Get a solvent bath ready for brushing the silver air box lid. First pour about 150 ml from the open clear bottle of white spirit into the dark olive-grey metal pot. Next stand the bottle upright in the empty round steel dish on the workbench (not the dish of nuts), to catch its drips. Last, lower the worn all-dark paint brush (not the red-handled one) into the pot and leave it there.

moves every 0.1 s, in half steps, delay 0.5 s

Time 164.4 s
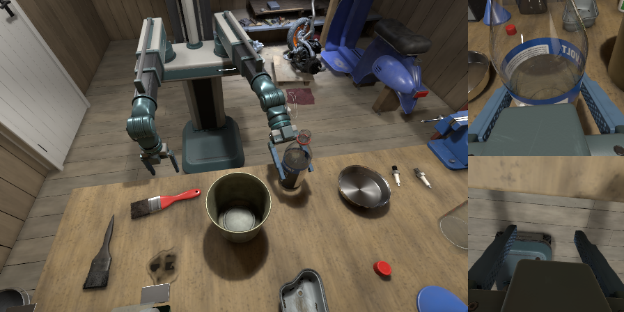C553 R430673361500600500401500487080e425611386 L543637332525542413404500472073e521611411

hold
hold
hold
hold
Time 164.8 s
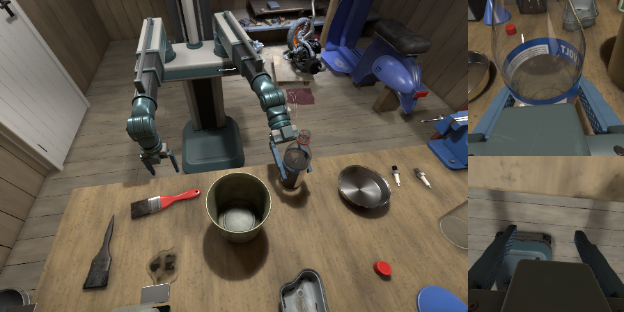C553 R430673361500600500401500487080e425611386 L543637332525542413404500472071e521611411

R498494500 L500494502
R498484500e500486500 L500482502e502486500
R500468502e500470500 L500466502e502470500
R501450504e500460500 L498450502e500460500
R500440502e500454500 L498436502e499454504
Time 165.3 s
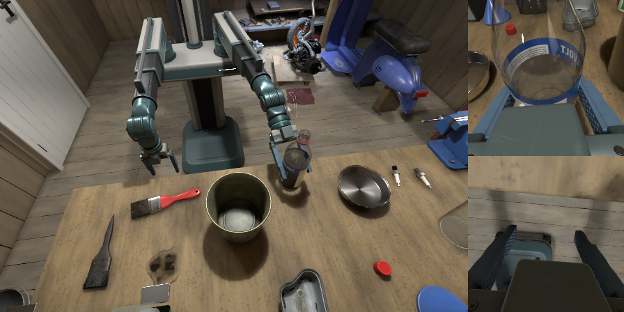C553 R430673361500600500401500487080e425611386 L543637332525542413404500472070e521611411

R498436502e500454498 L498434502e499454504
R498438502e500454500 L499440504e500454502
R498438502e500454500 L498444502e500454500
R500438500e500454498 L500444502e500454500
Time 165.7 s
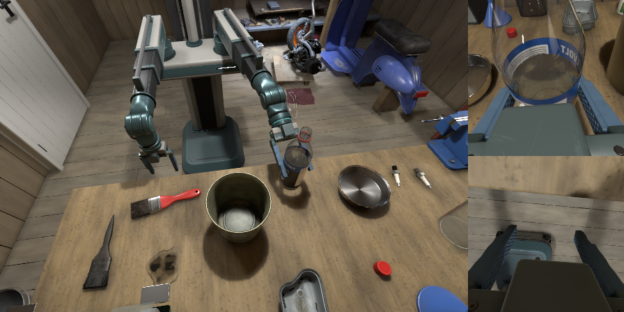C553 R430668361500600500401500487080e425605386 L543632332525542413404500472070e521605411

R500438500e500454498 L500444502e502454500
R498440502e500454500 L499446504e500454500
R499446504e500454500 L498452502e502454498
R498460502e500464500 L498464502e501464496
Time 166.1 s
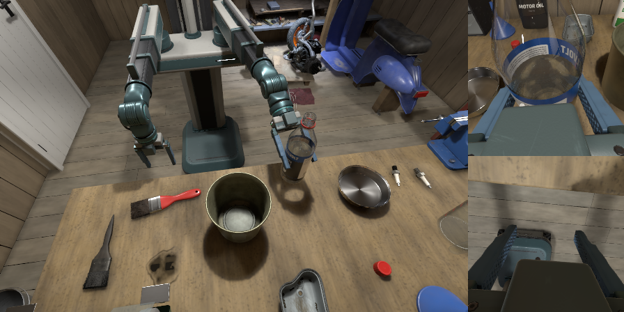C553 R430658361500600500401500487080e425595386 L543621332525540412404500472070e521595411

hold
hold
R500498502
hold
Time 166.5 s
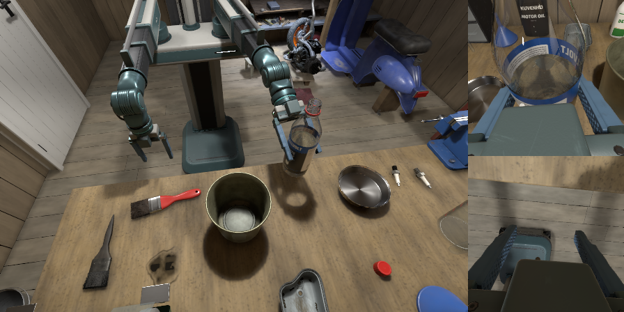C553 R430648361500600500401500487080e425585386 L543611332525541412404500472070e521585411

hold
L500496498501502494500
L502496489505506485500
L502496477507508474500
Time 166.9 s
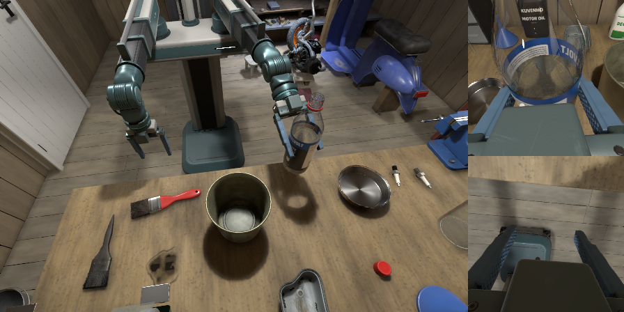C553 R430646361500600500401500487080e425583385 L543610332525542413404500472070e521583411

L504494469510508468500
L503494461512508465500
L502496457512508465500
L500496453513506463500
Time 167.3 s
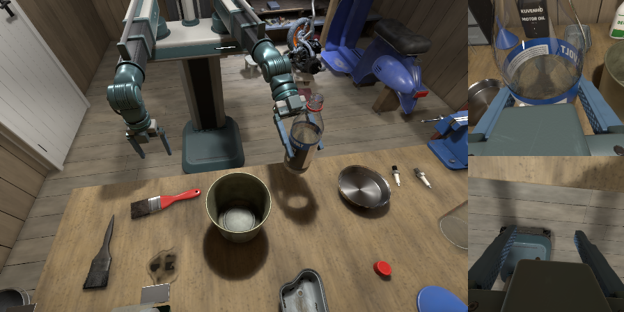C553 R430646361500600500401500487080e425583386 L543610331525542413404505474070e521583410

L500494453513506463500
L500494453516506465500
L500496457516508465500
L501496461516508465500
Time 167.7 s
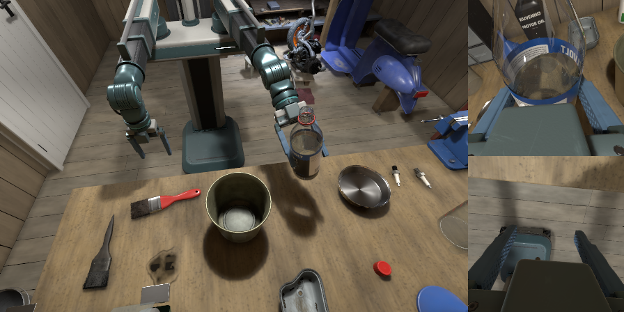C553 R430646361500600500401500487080e425583386 L544610322531542415407530481070e520583400

L502494465516508467500
L503494471516508467500
L502494477518510466500
L501494486518512466500
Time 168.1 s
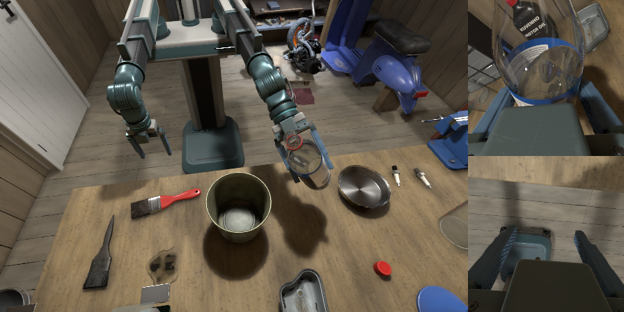C553 R430646361500600500401500487080e425583386 L544610312538542418417556490070e516583389

L501494494519514468500
L500496500517516468500
L500494502517516468500
L500494502517516468500
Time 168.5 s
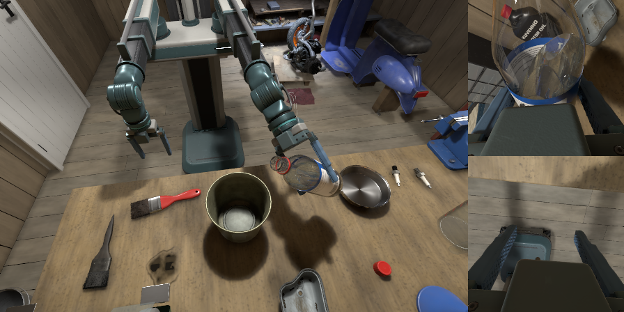C553 R430646361500600500401500487080e425583386 L545610305543542420433574503070e514583380

L498496502519516468500
L498496502519516470500
L498496502517516470500
L498494502515516473500
